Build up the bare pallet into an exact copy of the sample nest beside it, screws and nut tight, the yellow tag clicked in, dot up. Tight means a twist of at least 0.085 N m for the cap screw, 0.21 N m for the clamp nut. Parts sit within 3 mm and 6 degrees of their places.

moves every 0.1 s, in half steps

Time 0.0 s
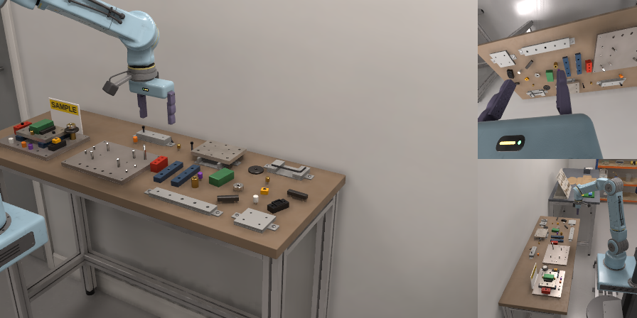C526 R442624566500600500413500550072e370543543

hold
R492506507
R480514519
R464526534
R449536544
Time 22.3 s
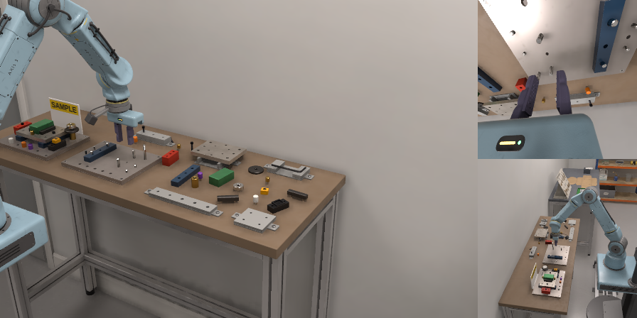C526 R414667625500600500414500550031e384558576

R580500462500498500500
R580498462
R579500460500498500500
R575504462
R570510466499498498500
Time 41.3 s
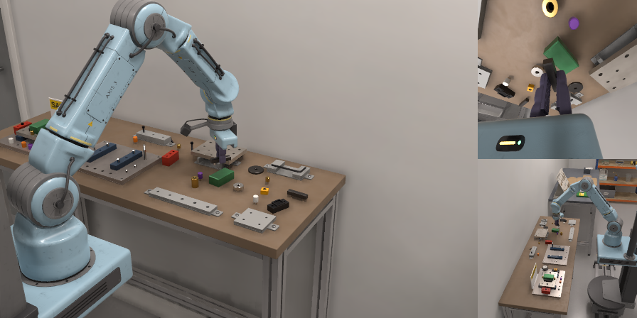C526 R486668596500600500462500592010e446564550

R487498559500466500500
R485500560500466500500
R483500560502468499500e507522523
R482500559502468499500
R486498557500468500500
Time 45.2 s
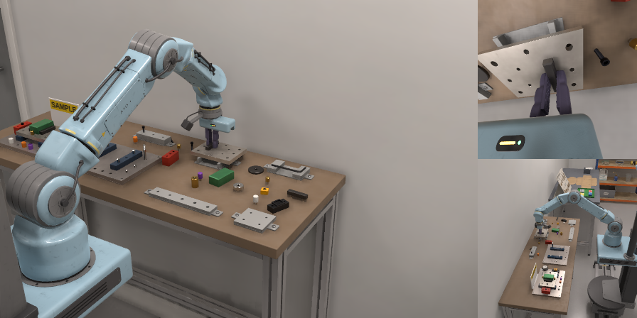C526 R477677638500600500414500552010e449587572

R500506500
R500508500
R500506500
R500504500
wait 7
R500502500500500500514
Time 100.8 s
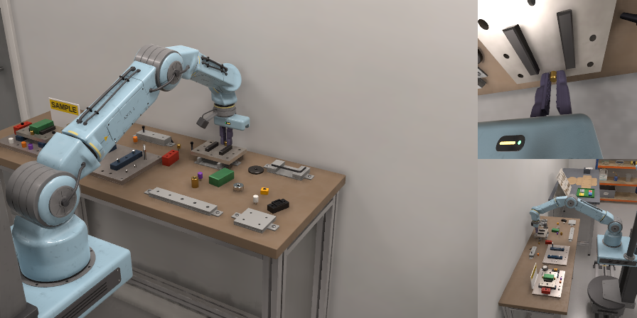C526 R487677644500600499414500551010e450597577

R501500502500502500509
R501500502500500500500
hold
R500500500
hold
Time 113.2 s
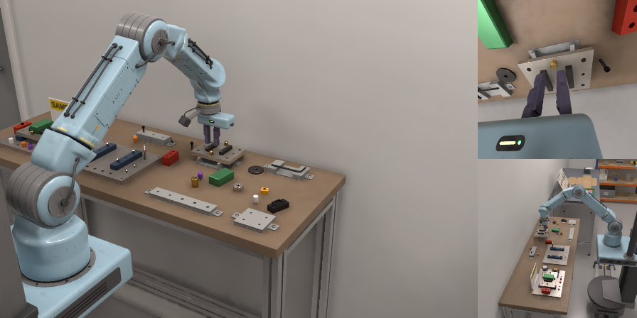C526 R477669627500600499414500551019e444575565

R503500481500504500505
R507500463500508500517
R513498441502512499500
R515500429500514500514
R516504431500514500500
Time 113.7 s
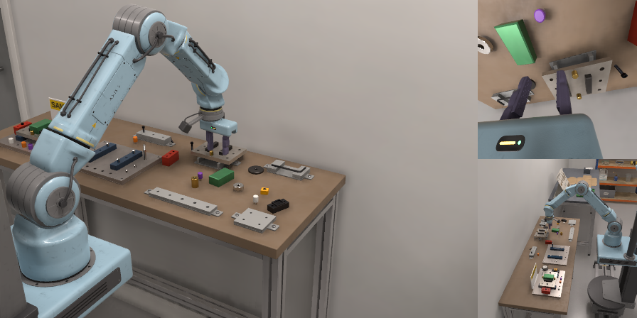C526 R479669613500600500419500559044e445570558

R512508444500512500500e511482468
R510516460500508500500
R510520470
R505524481
R505524485
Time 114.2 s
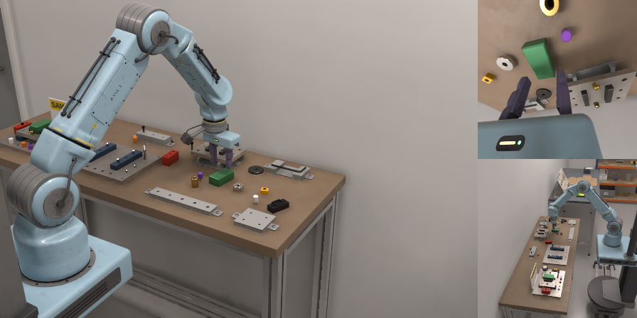C526 R482674604500600500422500563044e448568554

R504520488
R503514490
hold
hold
R500502500
hold
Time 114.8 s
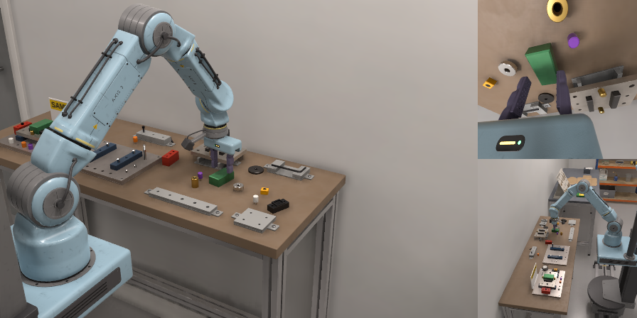C526 R482676602500600500422500563044e449569554

R500500500
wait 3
R502502499
R502506499
R502512499
R501516497
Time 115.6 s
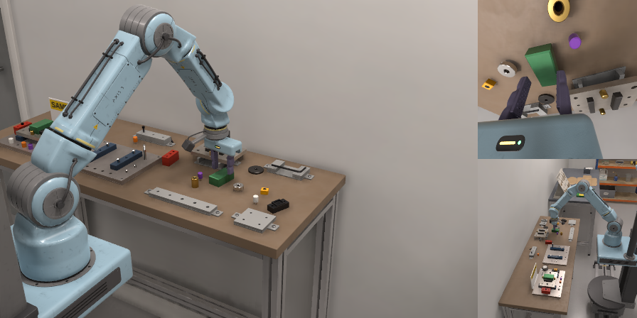C526 R483677602500600500422500563044e450570554

R501518497
R502518499
R502514499
R500510500
R501506497
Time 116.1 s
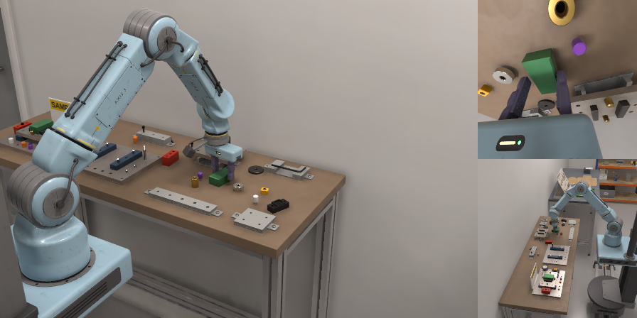C526 R483682602500600500422500563044e451572555

hold
hold
R500500500500500500460
R500500500500500500460
R500500500500500500460
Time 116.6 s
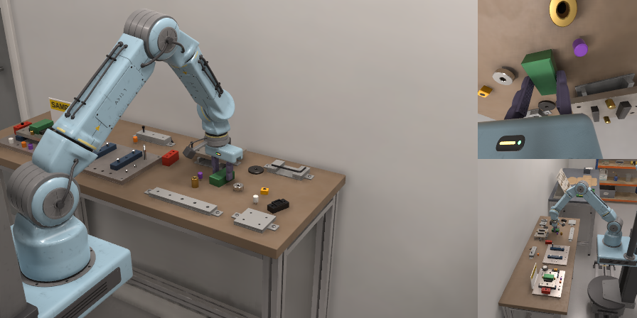C526 R483682602500600500422500563035e451572555

R500500500500498500462
hold
hold
hold
hold
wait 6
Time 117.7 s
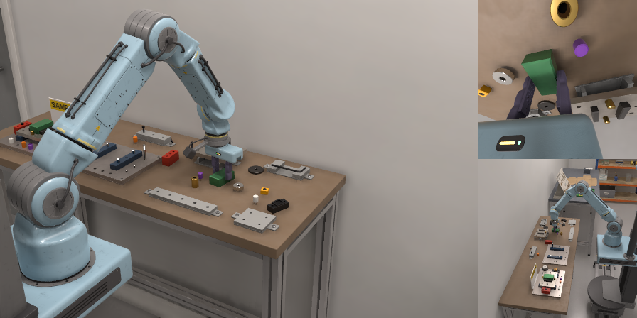C526 R483682602500600500422500562035e451572555

R500486500
R501472502
R500456506
R499446513
R499440530
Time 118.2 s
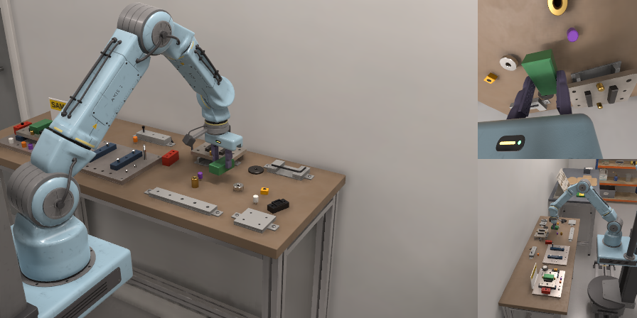C526 R483674603500600500422500562035e449568553

R498444548
R496464566498494501500
R494484578498488501500
R492494587500486500500
R489498586502488499500
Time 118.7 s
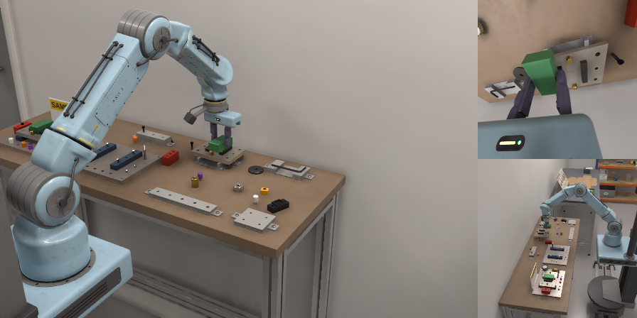C526 R481665624500600499417500556035e446573561

R490504579502490499500
R492510566500494500500
R494514545500498500500
R498516527
R500514511
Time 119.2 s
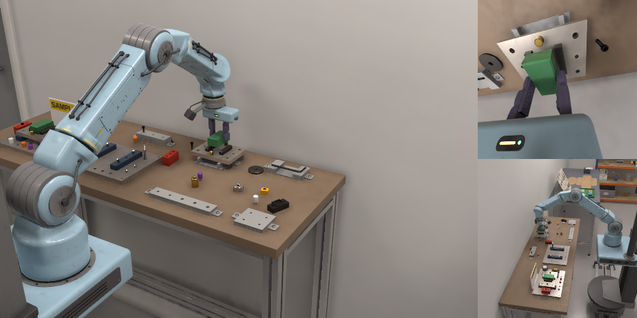C526 R480669637500600499415500552035e446583571

R501510502
hold
hold
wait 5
R498500501
R497502499
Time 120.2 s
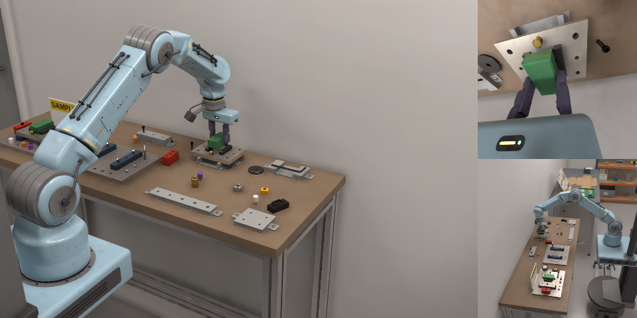C526 R479670637500600500415500552035e446584571

R499506498
R500508500
R500508500
R500506500
R500506500
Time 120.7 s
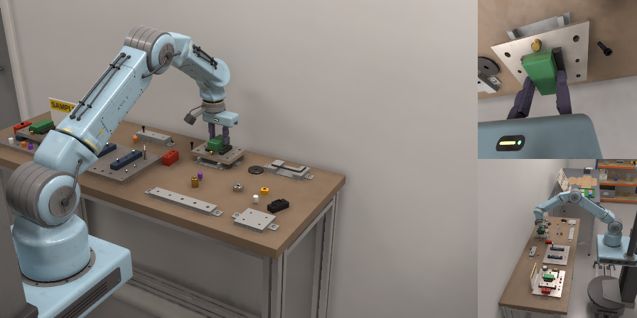C526 R479672637500600500415500553035e447584572

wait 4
R500500500
hold
hold
hold
R500500500
R500502500
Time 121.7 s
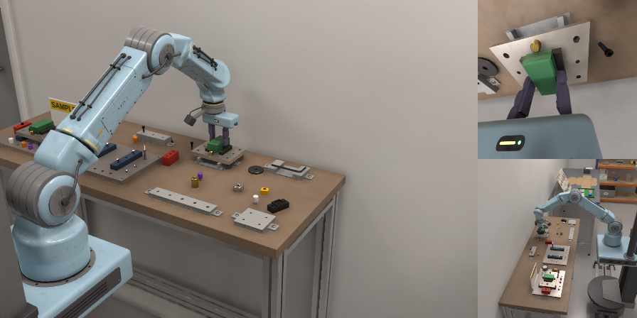C526 R479672637500600500415500552035e447585572

R499504498
R499506498
R500504500
R500504500
R500504500
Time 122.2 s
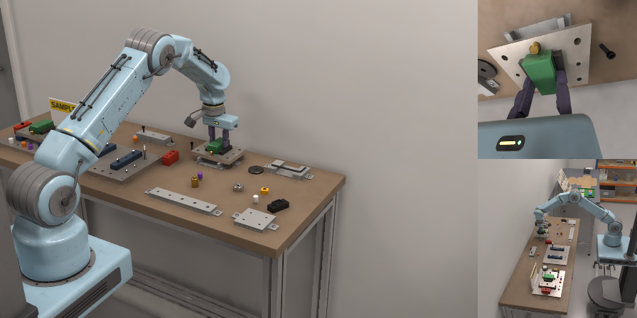C526 R479674637500600500415500552035e447585572

hold
R500502500
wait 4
R500500500500498500514
R498498501500498500517
R499496503
